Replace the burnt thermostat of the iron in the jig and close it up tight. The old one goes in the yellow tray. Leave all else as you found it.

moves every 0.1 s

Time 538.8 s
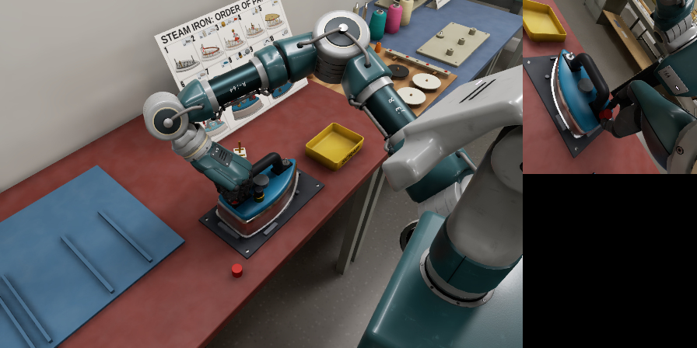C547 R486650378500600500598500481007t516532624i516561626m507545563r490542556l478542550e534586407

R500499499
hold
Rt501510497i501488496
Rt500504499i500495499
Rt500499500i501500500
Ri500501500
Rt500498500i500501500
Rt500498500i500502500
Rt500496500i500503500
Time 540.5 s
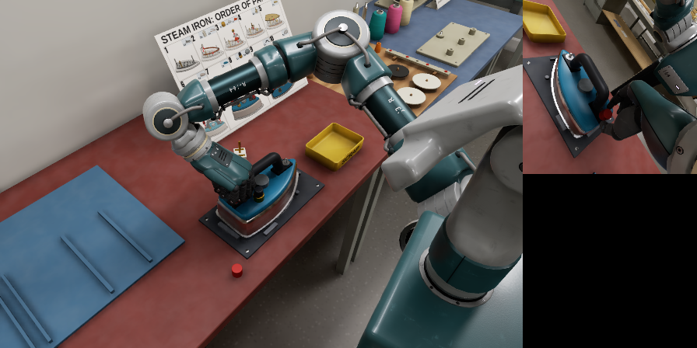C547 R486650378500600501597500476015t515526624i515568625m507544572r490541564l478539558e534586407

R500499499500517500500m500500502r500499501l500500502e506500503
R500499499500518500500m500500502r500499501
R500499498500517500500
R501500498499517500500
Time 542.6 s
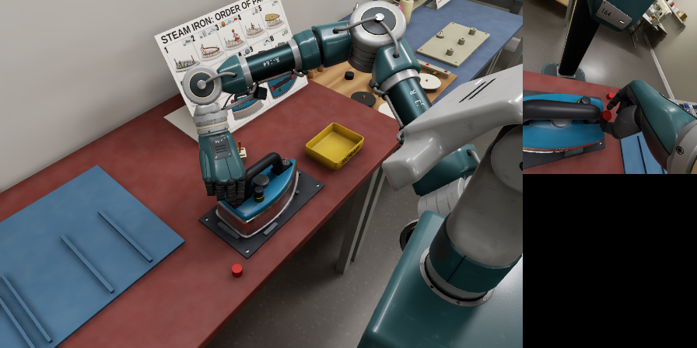C547 R486650378501600500532500405011t515528625i515566625m507543574r490540566l478539559e551586416

Rt500499500i500496500
Ri500496500
Ri500495500
Ri500495500
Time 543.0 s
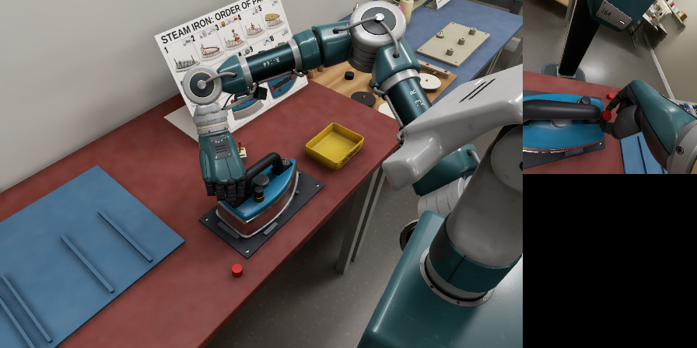C547 R486650378501600500532500405010t515527625i515561625m507543574r490540566l478539559e551586416

Ri500495500
Rt500505499i500497499
Rt501510498i501493497m500500498r500500498l501500499
Rt501514497i502489496m500500497r500500497l501500497
Rt501512497m500500497
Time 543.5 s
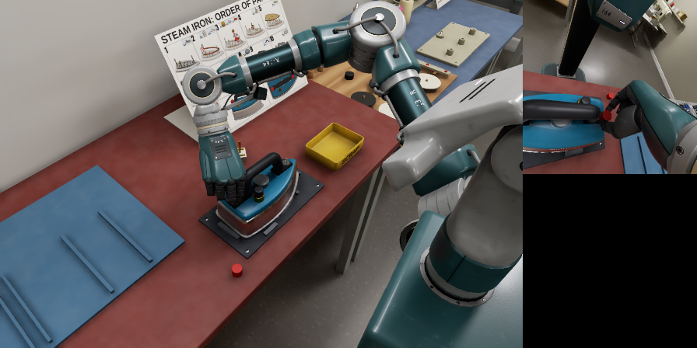C547 R486650378501600500533500405007t515529624i516559625m507544572r490540564l479539558e551586416

Rt501512497i502488496m500500497r500500497l501500497
Rm500500497r500500497
Rm500500497r500500497l500500498
hold
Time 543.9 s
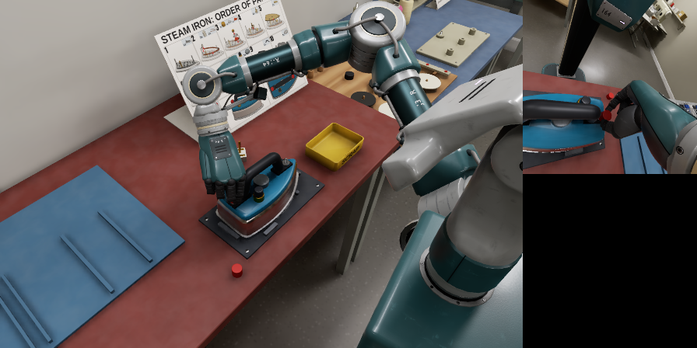C547 R486650378501600500533500405007t515529624i516559625m507544569r491540561l479539555e551586416

R501499499500495500500m500500497r500500497l500500498
R501499499500488500500
R500500499500484500500m500500497r500501498l500501498
R500500499500483500500e486499494
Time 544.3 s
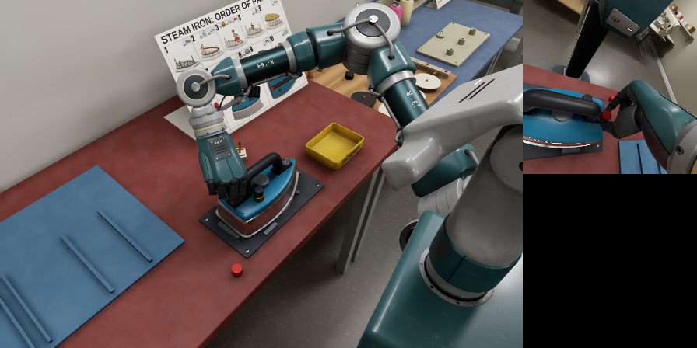C547 R486650378501600500546499411007t515530624i516559625m507544566r491540558l479540553e548586415

R501499499500483500500t501511497i502490497m500501497r499501499l500501499
R501499499501482500500t500507498i501493498r499501499l500501499
R501500499501482500500t500505499i501495499m499500500r499502500l500501500
R501500498500483500500i501494498m499500502r500501501l500500501
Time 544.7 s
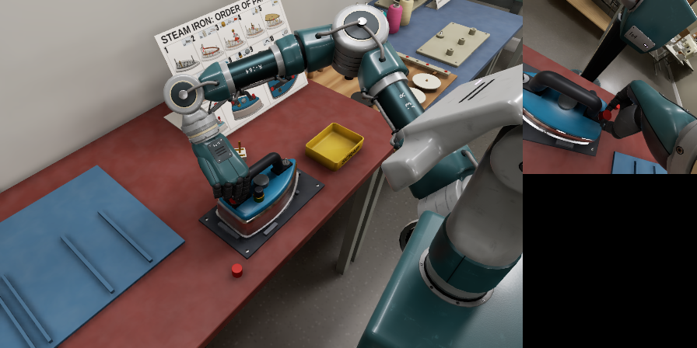C547 R486650378500600500568500427008t516530624i516560626m507545563r490542557l478541552e543586412

R501500499500483500500m500499503
R500500499501483500500r500500502l501499502
R500500499501483500500
R500499499500483500500
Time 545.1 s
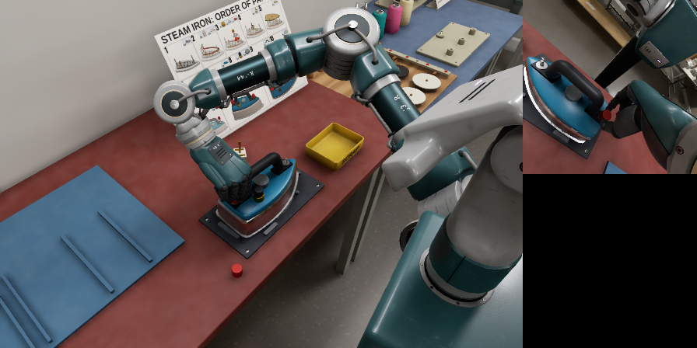C547 R486650378500600500584500446007t516529625i516560625m507544566r490542559l479540554e538586410

R500499499500483500500
R501500499500483500500
R501500499501482500500e492497494
R500500499501483500500
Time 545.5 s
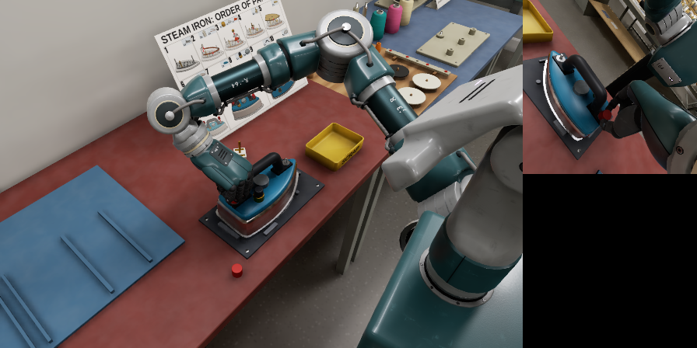C547 R487650378500600500595500470007t516530625i516560625m507544566r490542559l479540554e535586408

R500499498500488500500
R500500499500495500500
R500500499
Rt499505499i501493498m500500501
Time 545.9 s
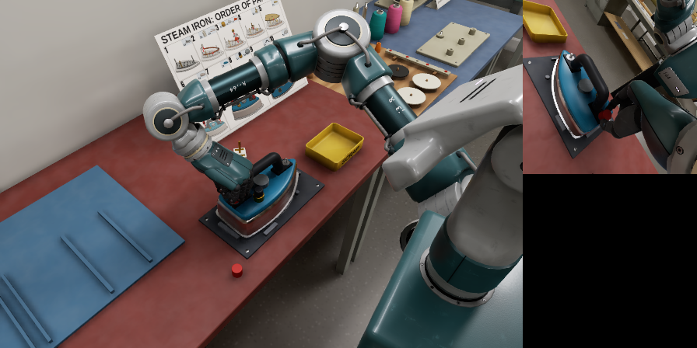C547 R487650378500600500598500480007t516530625i516560625m507544566r490542559l479540554e534586407

hold
Rt499502499i500497499m500501500
Rt500499500i500501500m500500499
hold
Rt500498500i500501500
Rt500497500i500502500
Rt500496500i500504500
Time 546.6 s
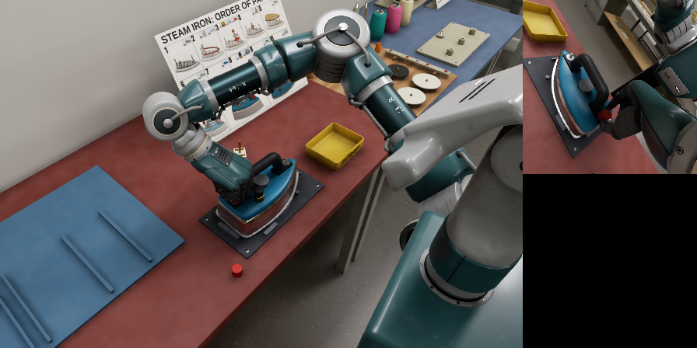C547 R486650378500600500598500480012t516527625i516563626m507544566r490542559l479540554e534586407

Rt500498500i500505500m500500502r500499503l500500502
Rr500499505l500498503
Rm500498504
Rm500498504r500499503l500499502
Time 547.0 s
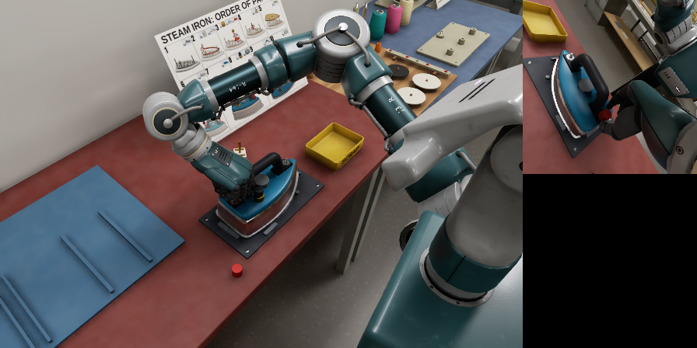C547 R486650378500600500598500480015t516525624i516568626m507542569r490541564l479538557e534586407

Rt499500500m500499504r500500502l500500502
hold
R500500498500505500500r500500501
R500500498500512500500m499501502l500501501
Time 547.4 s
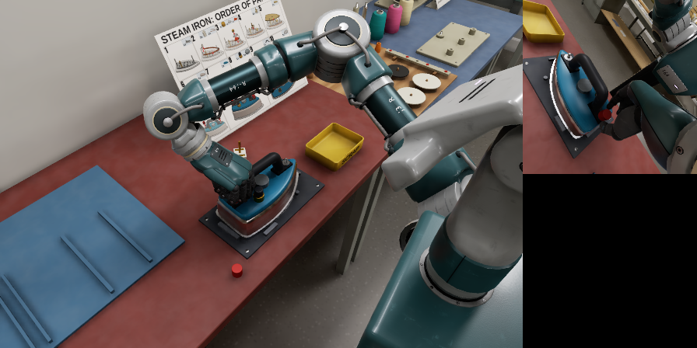C547 R486650378500600500597500475015t515525624i516568626m507542572r490540566l479539559e534586407

R500500499500516500500
R500500499500517500500
R500499499500517500500i499500500m500501501
R500499499500518500500
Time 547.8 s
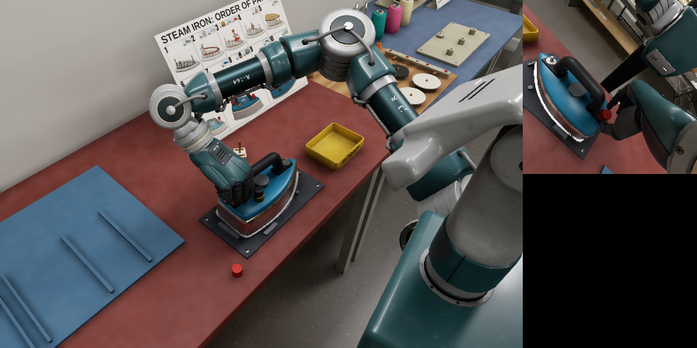C547 R486650378500600500587500451015t515525624i515568626m506543574r490540566l478539559e537586409

R500500499500518500500
R500500498500517500500
R501500498500517500500e510498504
R501500499500517501500
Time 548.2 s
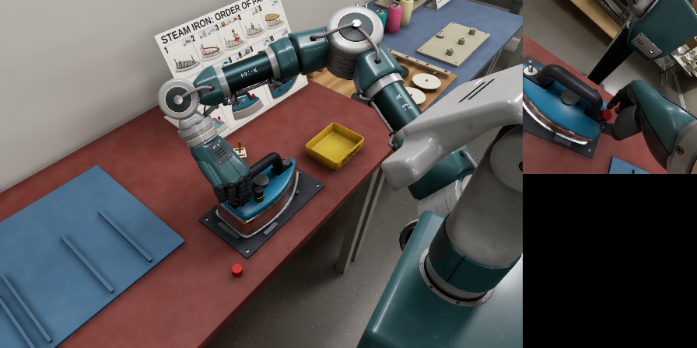C547 R486650378501600500571500430016t515525624i515568626m506543574r490540566l478539559e541586411

R500499499500517501500
R500499499500517500500
R500499499500517500500
R500500498500517500500
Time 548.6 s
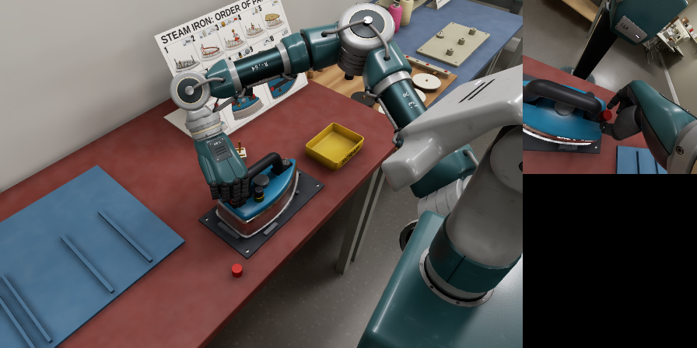C547 R486650378500600500551500414016t515525624i515568626m506543574r490540566l478539559e546586414

R500500498500517500500
R500500499500517500500
R501499499500512501500
hold
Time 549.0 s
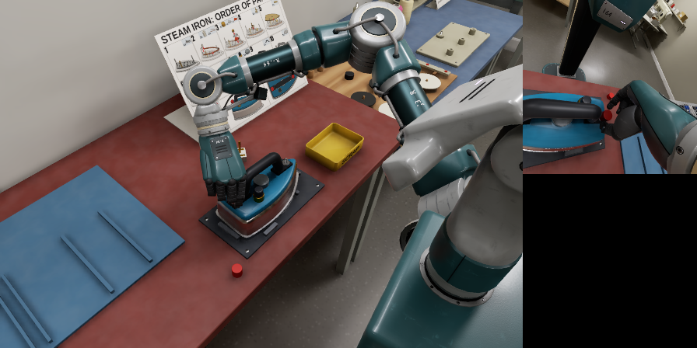C547 R486650378500600500533500405016t515525624i515568626m506543574r490540566l478539559e551586416

R500500498500501500500
hold
hold
hold
Rt500504500i500495500
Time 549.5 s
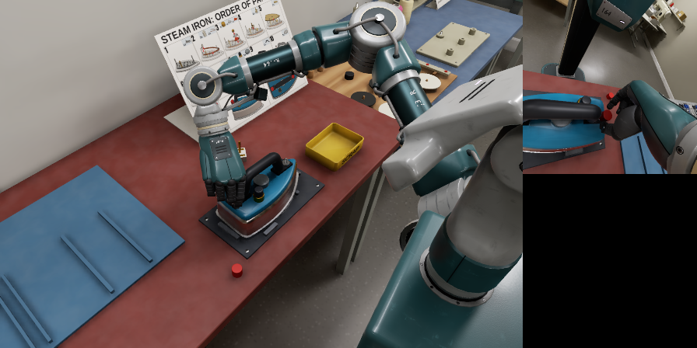C547 R486650378500600500532500405015t515525624i515568626m506543574r490540566l478539559e551586416

Rt500506500i500493500
Ri500493500
Rt501500500i501493500
Rt500499500i501493500
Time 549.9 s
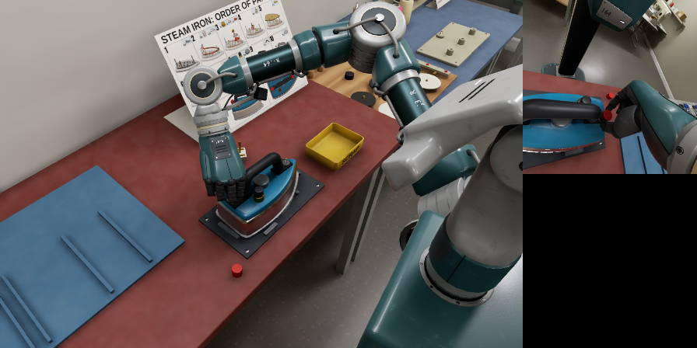C547 R486650378500600500532500405009t515528625i515561626m506543574r490540566l478539559e551586416

Rt501505499i501495499
Rt501511497i501493497m500500498r500500498l501500499
Rm500500497r500500497l501500497
Rt501508498i501495498m500500497r500500497
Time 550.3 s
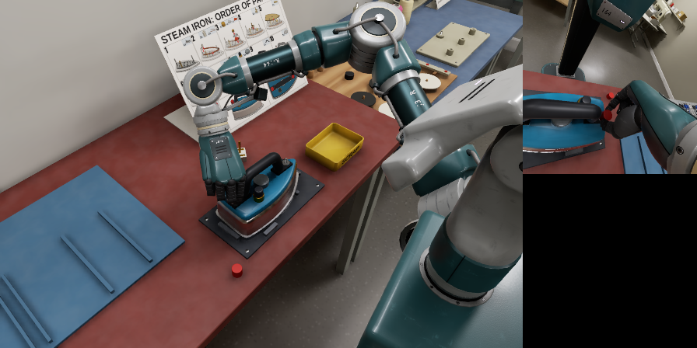C547 R486650378500600500532500405007t515530624i515560626m506544572r490540564l479539557e551586416

Rt501506499m500500497r500500497l500500498
Rm500500497r500500497l500500498
Rm500500497
R501499499500498500500
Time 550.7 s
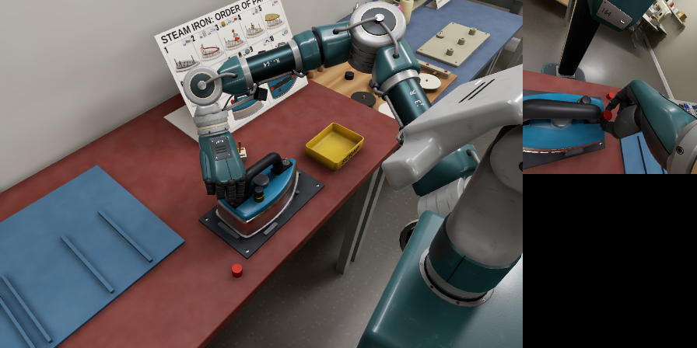C547 R486650378500600500533500406008t515529625i516560626m506544568r490540561l479540555e551586416

R501499499500491500500m500500498r500501499l500501499
R501499499500485500500
R500499499500483500500
R500500499501483500500e486499493
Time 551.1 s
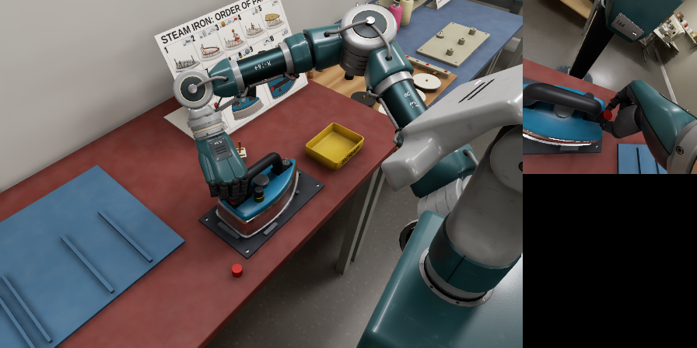C547 R486650378500600500552500415008t516530625i516560626m506544567r490541560l479541554e547587415

R501500498501483500500
R500499498500483500500
R500500499500483500500
R500500499500482500500
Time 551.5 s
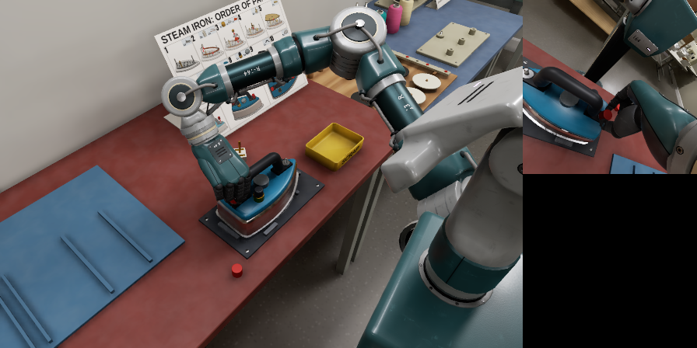C547 R486650378500600500572500431007t516530625i516560626m506544567r490541560l479541554e542586412

R500500498500482500500
R500500499501483500500
R500499499501483500500t498507498i501493498r500501499
R500500499501483500500t498505498i501494498
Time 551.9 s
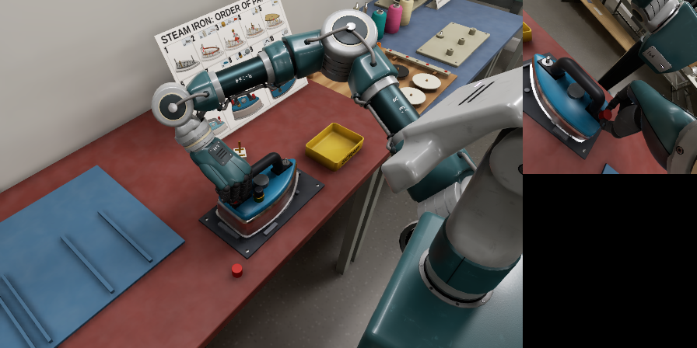C547 R486650378500600500588500452007t516530624i516561626m506544567r490542560l479541554e538587410

R500500499500483500500t498506499i501493498e491498494
R500500498500483500500t498506498i501491497m500500499l500500499
R500500499500483500500t498507498i501490497r500500499
R500500499500485500500t499509498i502489497m500501498r500501498l500501498
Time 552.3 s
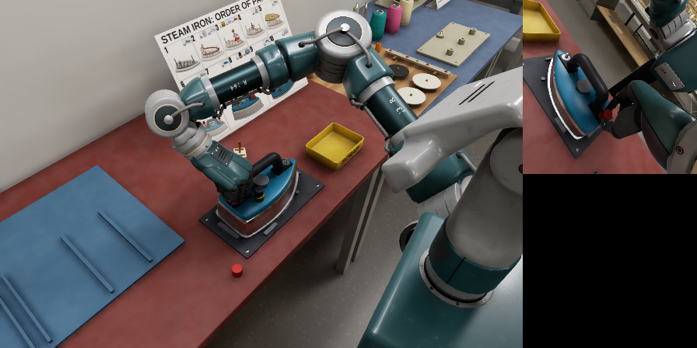C547 R486650378500600500597500476007t515530624i515561626m506544566r490542559l478541553e535586408

R500500498501491500500t500510497i502488496m500501498
Rt500511497i502487496m500501497r499501498l500501498
hold
hold
